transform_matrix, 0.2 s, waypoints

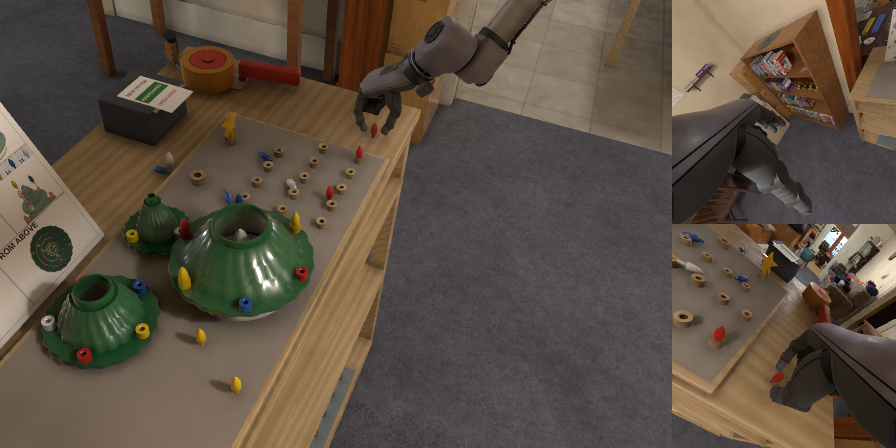R 144 -526 887, 0 0 -100, 51 -86 0, 13, tips 15 27 124, 22 66 126, 5 43 74, -11 40 66, -27 38 59. L 488 386 1467, 0 0 -100, -100 0 0, 96, tips 15 12 123, 26 -105 124, 5 -106 125, -16 -106 122, -40 -102 103. Base. Camera 864 185 1614, -48 -53 -71, -78 62 7
right matrix: 0.861 0.509 -0.001 0.144 0.509 -0.861 0.003 -0.526 0.000 -0.003 -1.000 0.887; gripper: 0.013; thumb: 0.015 0.027 0.124; index: 0.022 0.066 0.126; middle: 0.005 0.043 0.074; ring: -0.011 0.040 0.066; little: -0.027 0.038 0.059
left matrix: -0.001 -1.000 0.001 0.488 -1.000 0.001 0.001 0.386 -0.001 -0.001 -1.000 1.467; gripper: 0.096; thumb: 0.015 0.012 0.123; index: 0.026 -0.105 0.124; middle: 0.005 -0.106 0.125; ring: -0.016 -0.106 0.122; little: -0.040 -0.102 0.103
base: 0.000 0.000 0.000

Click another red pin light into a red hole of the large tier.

right matrix: 0.861 0.508 -0.002 0.143 0.508 -0.861 0.003 -0.526 0.000 -0.003 -1.000 0.887; gripper: 0.012; thumb: 0.015 0.029 0.124; index: 0.022 0.064 0.126; ring: -0.011 0.040 0.065
